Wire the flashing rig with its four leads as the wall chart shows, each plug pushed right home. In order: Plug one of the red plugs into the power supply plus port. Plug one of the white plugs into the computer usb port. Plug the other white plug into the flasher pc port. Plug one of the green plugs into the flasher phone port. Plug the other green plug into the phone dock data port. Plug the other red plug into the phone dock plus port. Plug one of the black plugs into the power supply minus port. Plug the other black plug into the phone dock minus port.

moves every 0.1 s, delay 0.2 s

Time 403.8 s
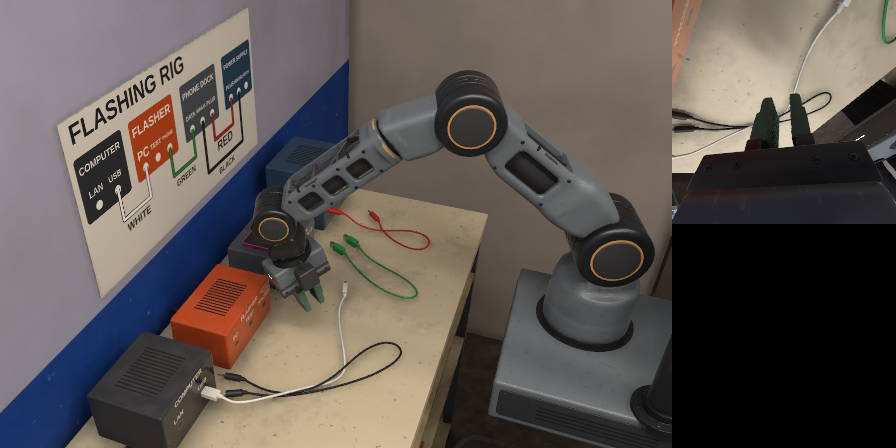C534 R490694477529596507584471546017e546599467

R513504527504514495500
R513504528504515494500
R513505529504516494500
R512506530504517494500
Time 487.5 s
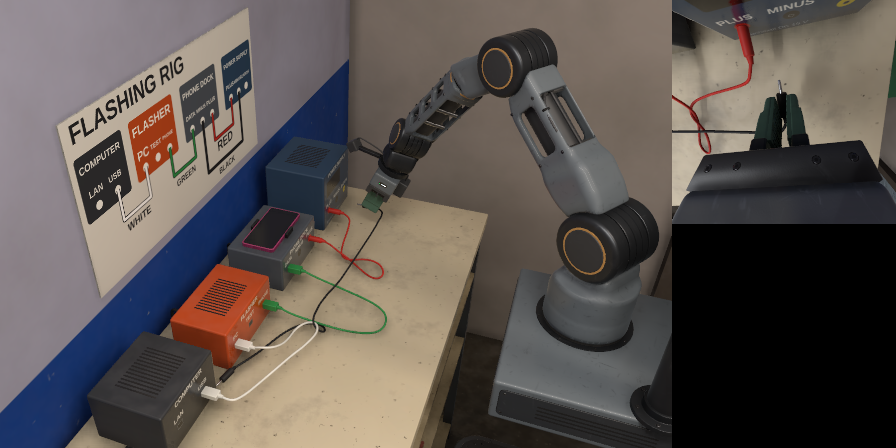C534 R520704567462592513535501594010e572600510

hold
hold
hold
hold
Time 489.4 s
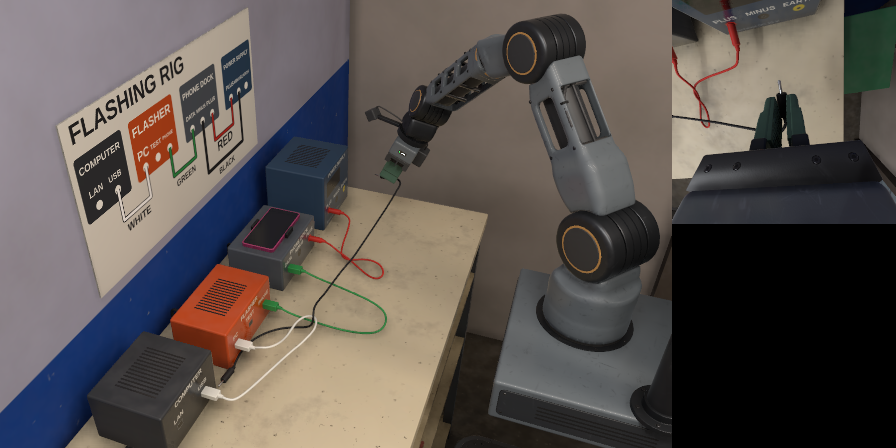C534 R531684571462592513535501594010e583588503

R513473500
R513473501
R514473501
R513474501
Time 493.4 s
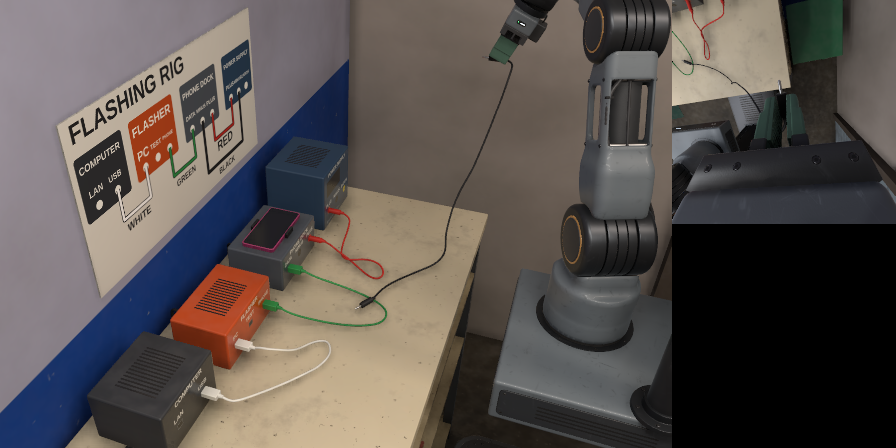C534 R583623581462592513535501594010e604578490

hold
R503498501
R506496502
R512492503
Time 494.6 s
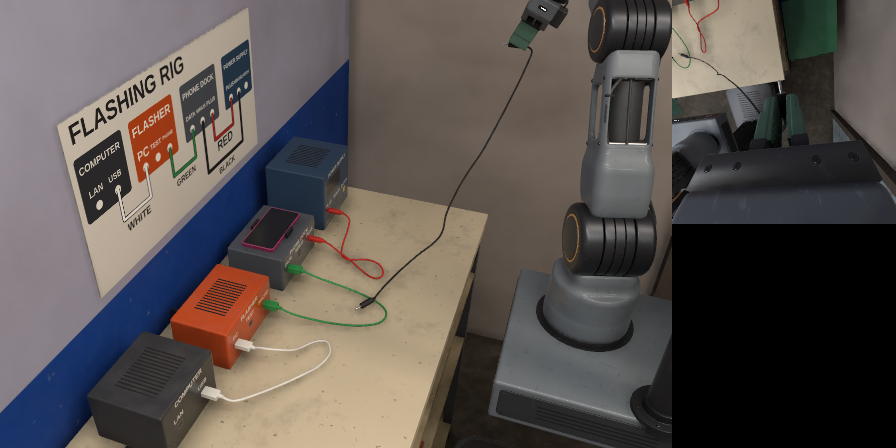C534 R593616584462592513535501594010e607579493

hold
hold
hold
hold
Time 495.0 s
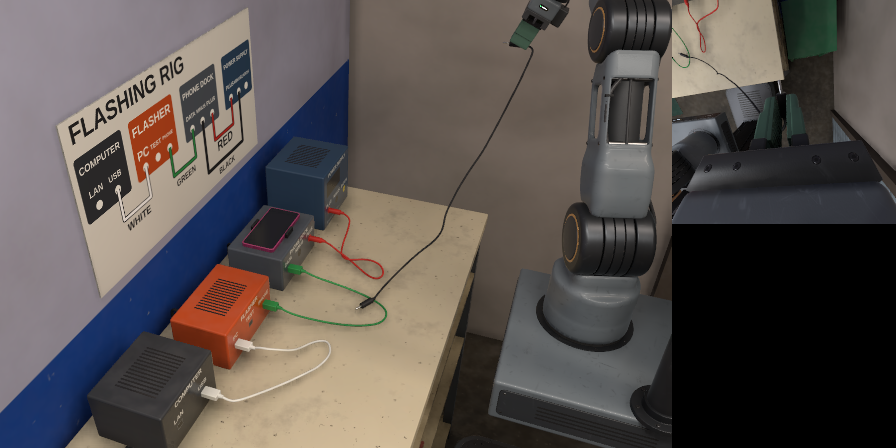C534 R593616584462592513535501594010e607579493

hold
R503499501
R506497503
R510496506
R513495509
R516495510
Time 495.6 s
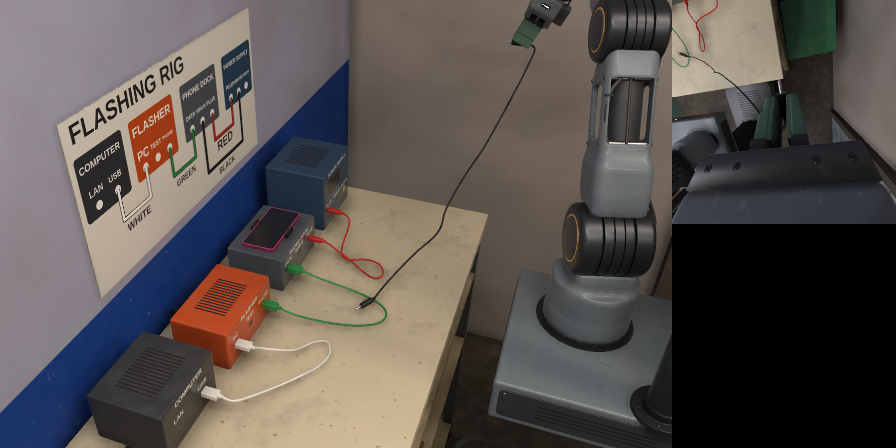C534 R595615585462592513535501594010e608580494

R517494511
R516494510
R513494509
R510496506
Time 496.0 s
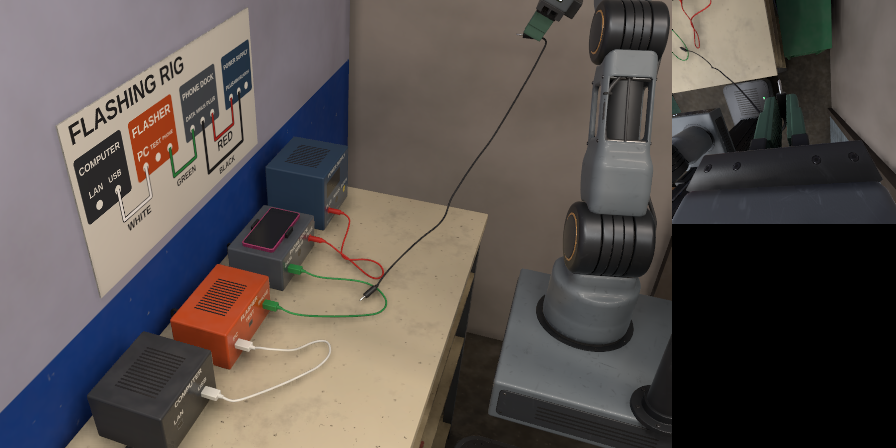C534 R602613589462592513535501594010e610583500

R506498504
hold
hold
R500500500
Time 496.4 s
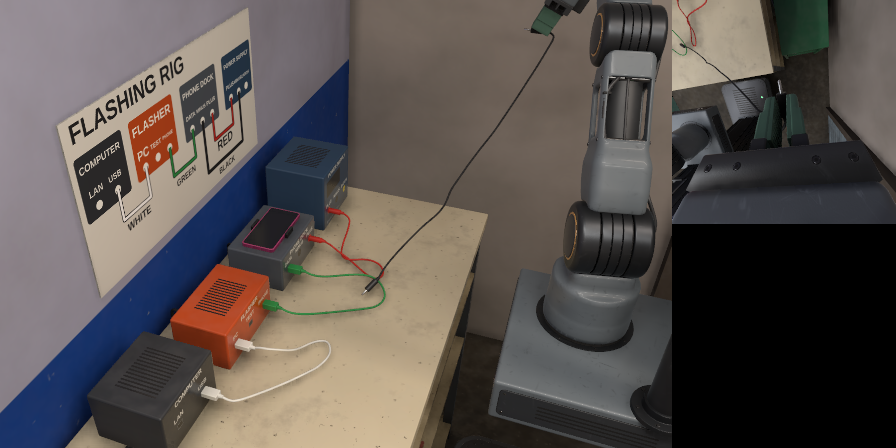C534 R605611591462592513535501594010e611585503

hold
hold
hold
hold
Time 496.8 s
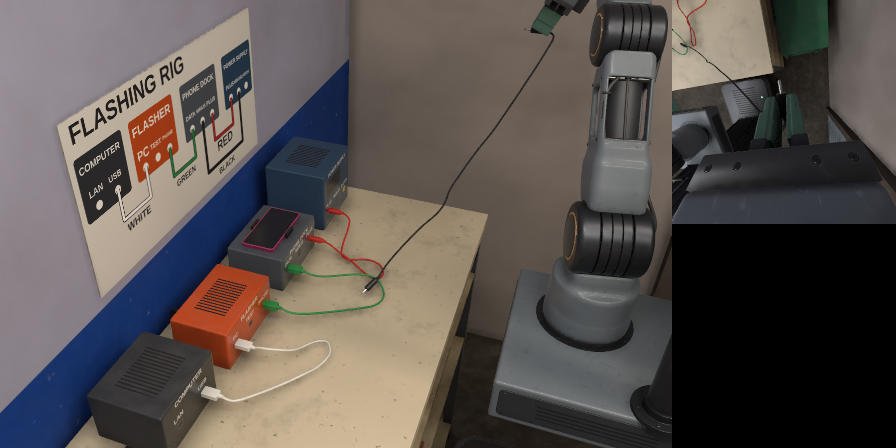C534 R605611591462592513535501594010e611585503

hold
hold
hold
hold
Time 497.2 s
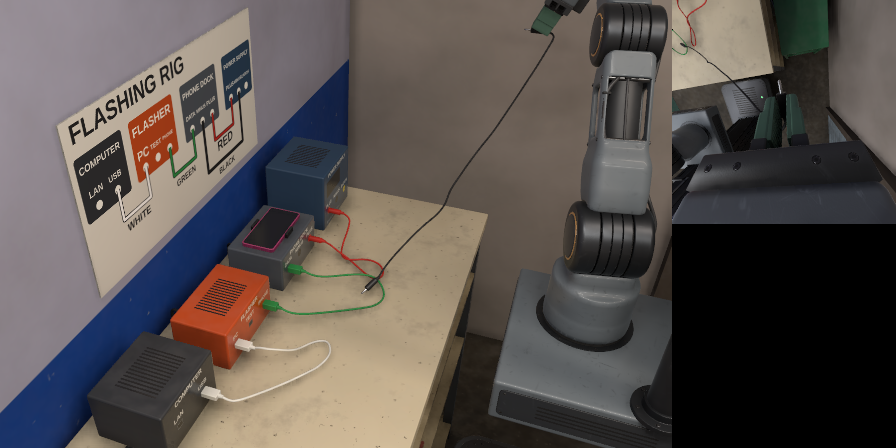C534 R605611591462592513535501594010e611585503

hold
hold
hold
hold
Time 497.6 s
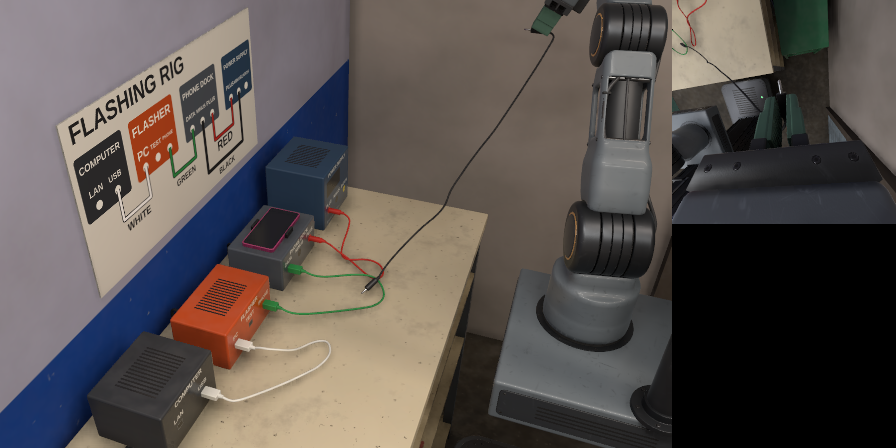C534 R605611591462592513535501594010e611585503

hold
hold
hold
hold
R499504499
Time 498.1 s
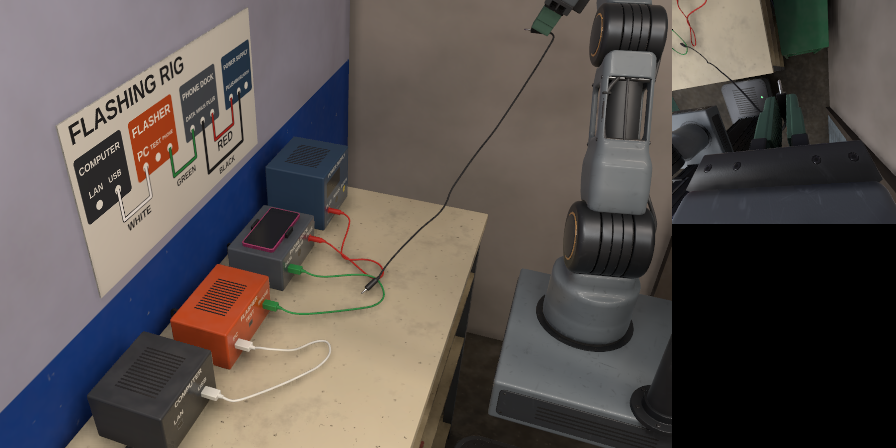C534 R605611591462592513535501594010e611585503

R497509497
R495517494
R493524492
R490529491
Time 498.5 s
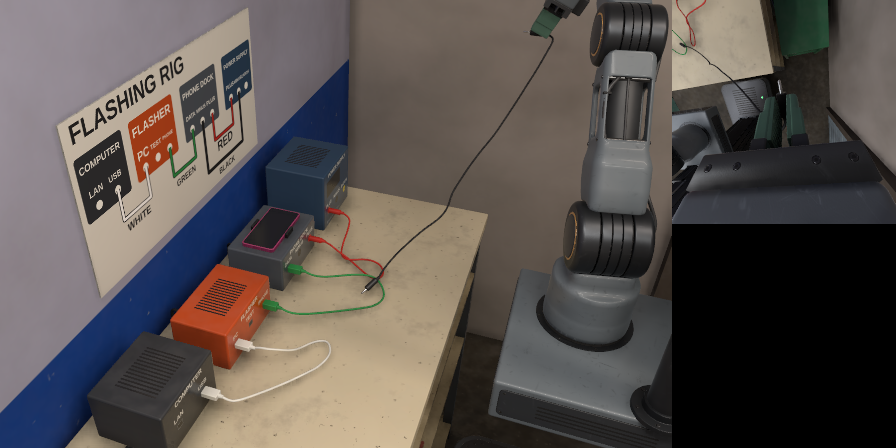C534 R604614590462592513535501594010e611583500

R489531490
R488532490
R487531489
R486530490
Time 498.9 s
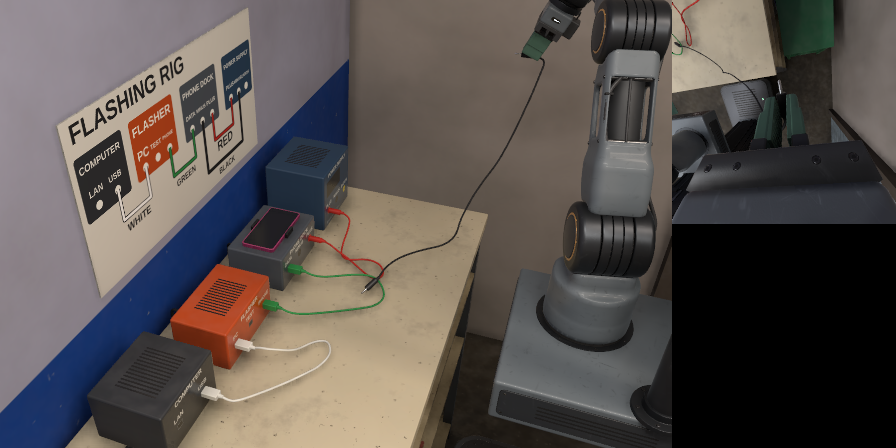C534 R600629586462592513535501594010e609580495

R486530490
R485529491
R484530491
R483529491
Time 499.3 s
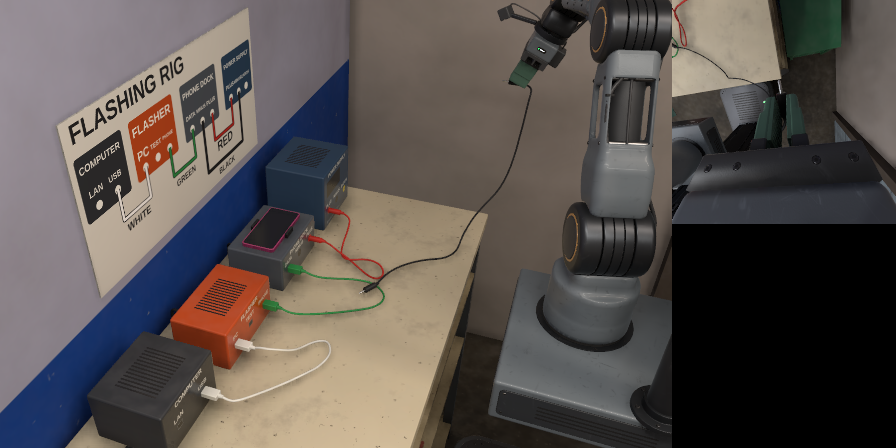C534 R593641582462592514535501594010e607579492

R483528492
R482527492
R480528491
R479527491
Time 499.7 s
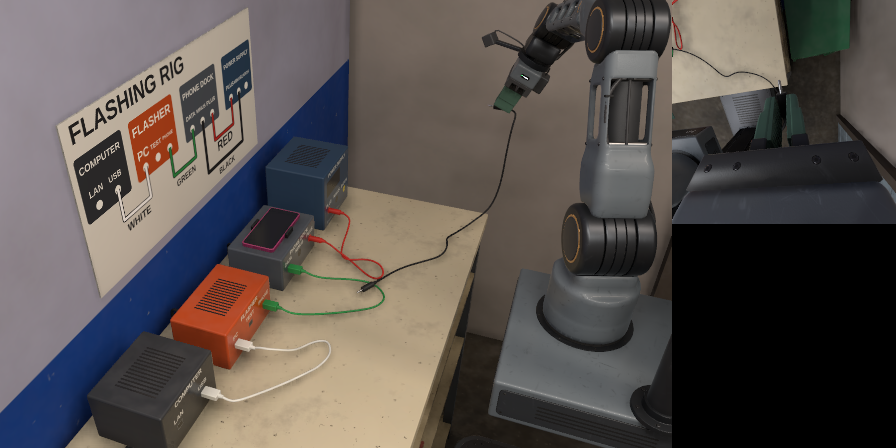C534 R586654578462592513535501594010e605579492

R478526492
R477526492
R476526492
R475525493
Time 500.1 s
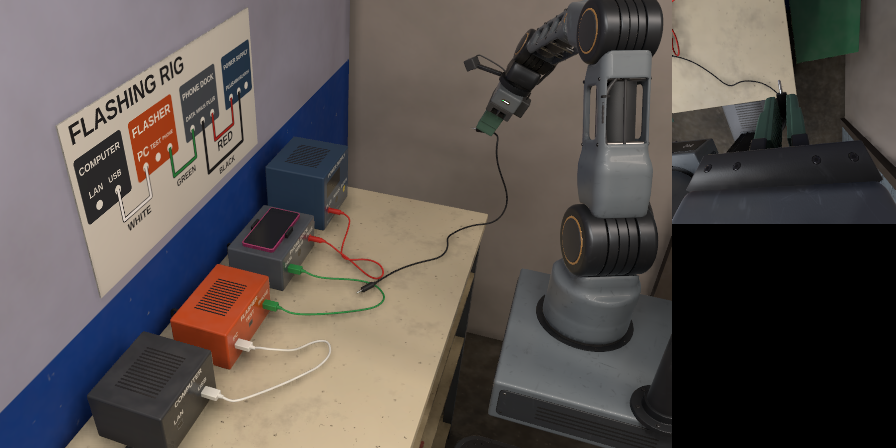C534 R578664575462592513535501594010e602580494

R475525494
R475524495
R474524494
R473522495
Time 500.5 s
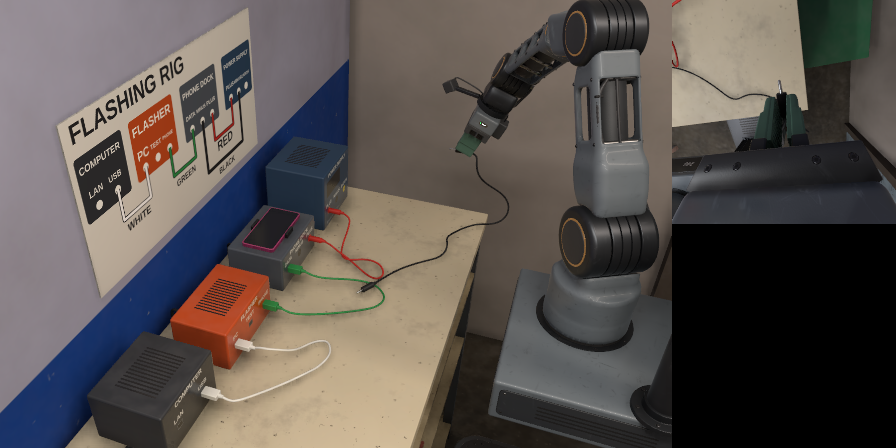C534 R566676572462592513535501594010e598582498

R473522495
R472522495
R471521495
R471521496
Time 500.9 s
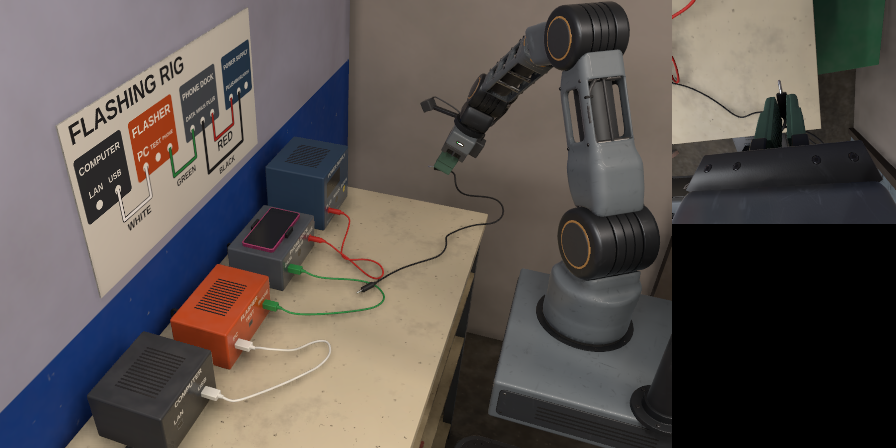C534 R554686570463592513535501594010e592585502

R472520496501500500500
R470519497
R469518497
R469518498
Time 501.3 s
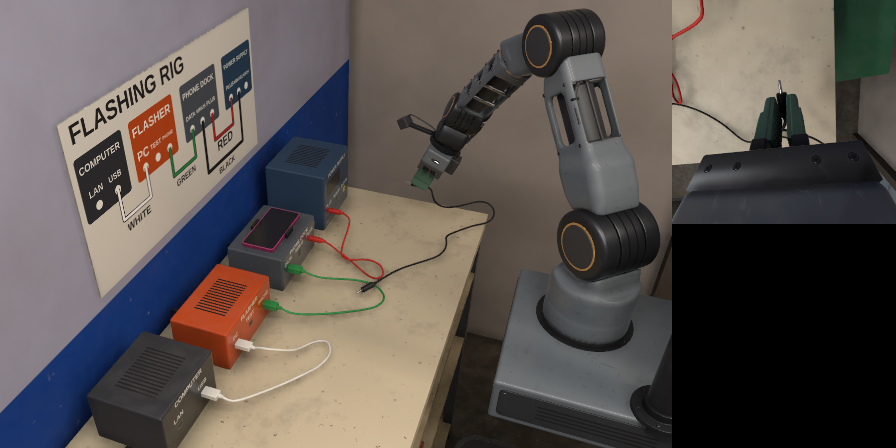C534 R543694569463592514535500594010e585590506

R469517499
R468515501
R468514503
R470512504
